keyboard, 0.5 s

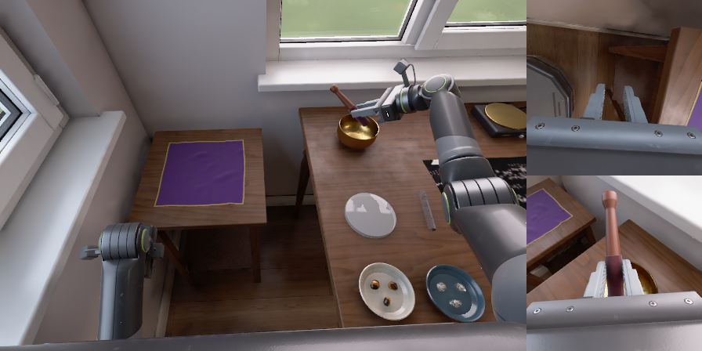R 280 495 616, -63 62 47, 59 -1 81, 22. L -286 655 234, -15 97 20, -4 -21 98, 26. Camera 1375, 0 80 60, 100 0 0

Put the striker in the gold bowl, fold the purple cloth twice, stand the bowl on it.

R> d16 f56 e1 j1 x22
